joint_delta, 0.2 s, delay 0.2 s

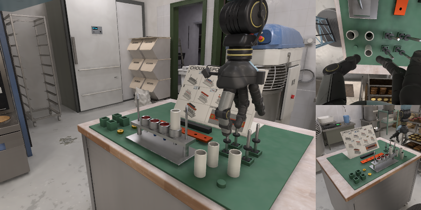R joints 15 53 0 125 10 1 -15, 523 -130 1065, 0 0 -100, 98 -18 0, 44, tips 0 -35 176, 30 122 159, 0 32 178, -30 124 157. Torso joints 895. Camera -15 -260 1277, 78 56 -28, 58 -82 -2

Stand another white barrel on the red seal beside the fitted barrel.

R522560505469489468492499t500499500i500503498m500500500r500500500
